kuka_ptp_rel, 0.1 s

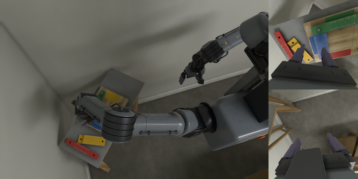R joints 110 1 -89 112 -84 19 -158, 314 64 195, 0 0 -100, 0 -100 0, 94. L joints 0 126 -48 103 -37 26 -60, 258 666 97, 0 0 -100, 35 -94 0, 57. Torso joints 479. Base. Camera -110 548 1132, 43 -15 -89, -28 -96 3

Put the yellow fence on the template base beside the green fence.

L: PTP_REL {A1 1.62, A2 0.00, A3 -1.65, A4 0.26, A5 -0.16, A6 -0.27, A7 2.91}
L: GRIP(62.0)
